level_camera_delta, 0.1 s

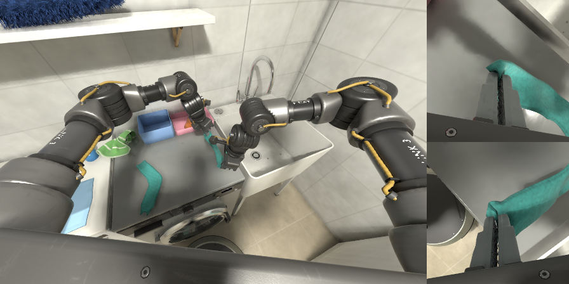R 44 527 314, -25 96 8, 8 -7 99, 4. L -35 527 503, 22 96 15, 73 -7 -68, 4. Base. Head 5 50. Camera 948, 0 77 64, 100 0 0

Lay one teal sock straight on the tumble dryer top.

R500500500500500500501 L500500500500500500501 B500500519
